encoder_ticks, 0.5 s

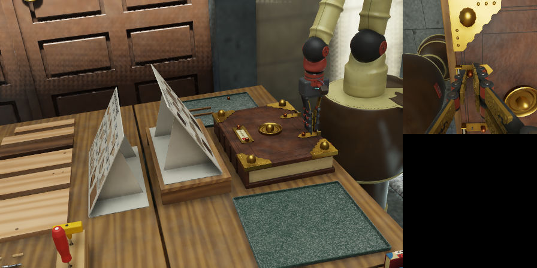R joints -17 -13 40 121 0 33 120, 359 103 986, 0 0 -100, 98 -21 0, 11. Torso joints 259. Base. Camera 1263 1250 1720, -34 -82 -46, -91 42 -7
1850,1897,2498,3426,2044,2420,3410,11,259,0,0,2048

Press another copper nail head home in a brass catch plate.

1852,1896,2501,3429,2044,2414,3407,0,259,0,0,2048
